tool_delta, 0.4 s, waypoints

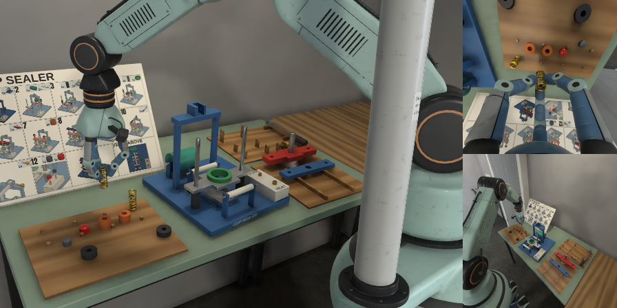R -240 447 821, 0 100 0, -98 0 -20, 13, tips 0 -13 146, 14 8 146, -13 8 146. Base. Camera 571, 3 43 90, 100 -7 0

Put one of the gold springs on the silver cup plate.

R498405382500500500487t500508495i489494495m510493494 B500500500
